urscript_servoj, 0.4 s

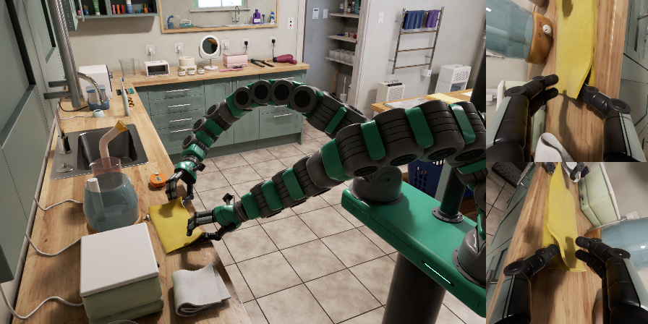R joints 23 20 17 16 48 27 -97, 725 -413 897, 52 75 -40, 59 2 81, 25, tips 0 -22 145, 12 21 146, -12 20 147. L joints -52 12 27 25 17 -10 -39, 722 -213 895, 74 -42 -52, -59 -2 -81, 25, tips 0 22 145, 12 -21 146, -12 -21 146. Camera 918 594 1527, -36 -82 -44, -92 40 -1
servoj([0.3952, 0.3473, 0.2919, 0.2771, 0.8337, 0.4703, -1.6942]) # right
rq_move(204) # right
set_thumb([0.000, -0.022, 0.145]) # right
set_index([0.012, 0.021, 0.146]) # right
set_middle([-0.012, 0.020, 0.147]) # right
servoj([-0.9136, 0.2165, 0.4628, 0.4419, 0.3031, -0.1734, -0.6776]) # left
rq_move(204) # left
set_thumb([0.000, 0.022, 0.145]) # left
set_index([0.012, -0.021, 0.146]) # left
set_middle([-0.012, -0.021, 0.146]) # left

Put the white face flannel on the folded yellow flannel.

servoj([0.4166, 0.3515, 0.2957, 0.2623, 0.8150, 0.4891, -1.6719]) # right
rq_move(206) # right
set_thumb([0.000, -0.021, 0.145]) # right
servoj([-0.8541, 0.2010, 0.4681, 0.4666, 0.2762, -0.1855, -0.6956]) # left
rq_move(205) # left
set_index([0.012, -0.020, 0.146]) # left
